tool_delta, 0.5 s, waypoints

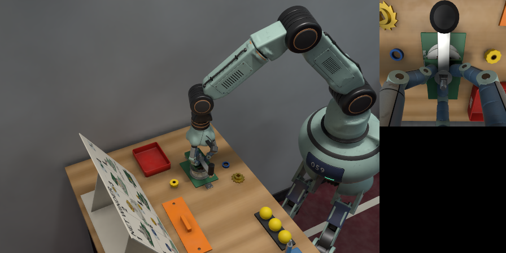R 33 1042 1049, 1 100 -1, -100 1 5, 21, tips 0 -18 146, 17 10 146, -15 9 146. Base. Camera 1118, 0 65 76, 100 0 0

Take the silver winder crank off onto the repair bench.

R501502484500500500485t500517491i481489489m518489489
